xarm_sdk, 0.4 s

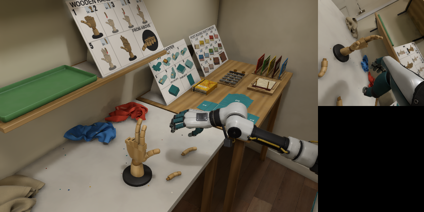R 537 -365 156, 60 -13 -79, 67 63 40, 60, tips 15 10 124, 21 85 125, 4 86 125, -12 85 121, -28 87 109. Base. Camera 112 369 761, 51 -70 -50, -81 -59 0
arm.set_servo_cartesian([536.7, -364.6, 155.8, 152.9, 27.4, 120.0])
arm.set_gripper_position(535)
arm.move_thumb(15.1, 9.9, 124.2)
arm.move_index(20.6, 84.7, 125.3)
arm.move_middle(4.1, 85.9, 125.3)
arm.move_ring(-12.4, 85.1, 121.4)
arm.move_little(-27.9, 87.1, 109.2)
base.move(0.0, 0.0, 0.0)

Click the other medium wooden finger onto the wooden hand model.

arm.set_servo_cartesian([540.6, -390.1, 131.2, 156.1, 16.4, 109.0])
arm.set_gripper_position(442)
arm.move_thumb(15.1, 14.7, 124.1)
arm.move_index(20.6, 80.3, 125.3)
arm.move_middle(4.1, 82.6, 125.3)
arm.move_ring(-12.4, 81.2, 121.4)
arm.move_little(-27.9, 82.6, 109.5)
base.move(-0.1, 0.0, 0.0)
